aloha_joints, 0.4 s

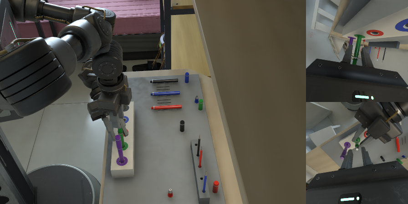R joints 139 43 -127 131 -67 26 -162, 407 -303 1072, 0 0 -100, 45 89 0, 26. L joints 73 -8 -86 100 -34 -35 90, 404 -293 994, 20 -85 -49, 97 23 0, 26. Torso joints 720. Base. Camera 382 -942 1742, 14 70 -70, 97 -24 -4
[1.268, -0.136, -1.493, 1.737, -0.600, -0.607, 1.576, 0.24, 2.433, 0.755, -2.215, 2.282, -1.176, 0.450, -2.826, 0.24, 0.720, 0.000, 0.000, 0.000]

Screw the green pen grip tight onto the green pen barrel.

[1.268, -0.137, -1.493, 1.736, -0.599, -0.606, 1.576, 0.24, 2.420, 0.752, -2.217, 2.285, -1.174, 0.434, -2.819, 0.24, 0.720, 0.000, 0.000, 0.000]
